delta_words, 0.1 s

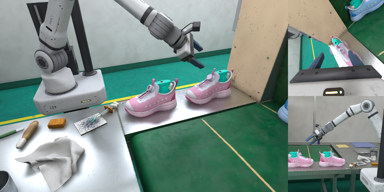R 220 236 673, 75 60 27, -12 52 -85, 80. Camera 450, -2 52 85, 100 5 0

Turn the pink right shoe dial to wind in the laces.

done
